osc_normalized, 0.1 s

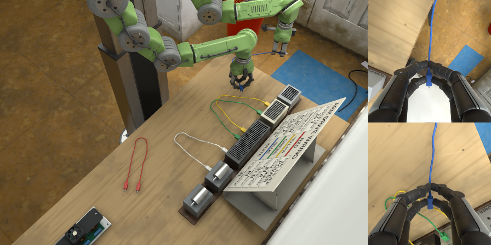R 337 184 53, 2 0 -100, 62 79 2, 0, tips 19 -2 146, 18 7 147, -18 12 146, -18 -10 146. L 376 411 91, 2 0 -100, -44 90 0, 0, tips 18 1 146, 18 -8 147, -18 -12 145, -18 10 145. Base. Camera 787 -652 1240, -36 38 -85, 76 65 -3

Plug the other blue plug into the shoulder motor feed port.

[0.019, -0.117, 0.052, 0.026, -0.022, 0.040, 1.00, 0.000, 0.000, 0.000, 0.000, 0.000, 0.000, 0.000, 0.000, 0.000, 0.000, 0.000, 0.000, 0.033, -0.073, 0.124, -0.001, 0.005, -0.023, 1.00, 0.000, 0.000, 0.000, 0.000, 0.000, 0.000, 0.000, 0.000, 0.000, 0.000, 0.000, 0.000, 0.000, 0.000, 0.000]
